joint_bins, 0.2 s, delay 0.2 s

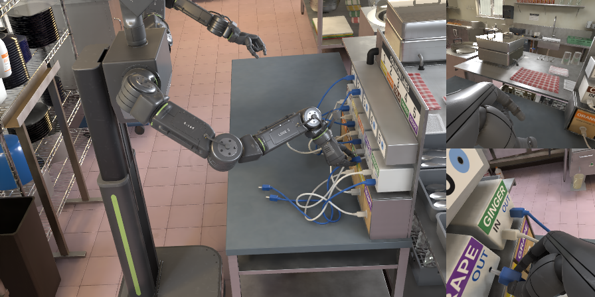R joints 54 23 -53 69 15 -75 153, 715 -200 198, 74 31 -59, 0 -89 -46, 5, tips 11 26 105, 13 49 105, 6 37 53, -8 36 47, -18 35 43. L joints 32 112 -51 134 31 -24 133, 446 365 332, 45 -54 -71, -76 -65 1, 15, tips 13 -20 104, 13 -59 105, 5 -36 63, -8 -34 55, -18 -33 50. Torso joints 815. Base. Camera 428 -1563 1178, -7 83 -55, 100 3 -9

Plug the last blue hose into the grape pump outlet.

129 128 128 127 129 128 127 0 128 128 128 128 128 128 128 128 128 128 128 128 128 128 128 128 128 128 128 128 128 128 45 128 128 128 128 128 128 128 128 128 128 128 128 128 128 128 128 128 128 128
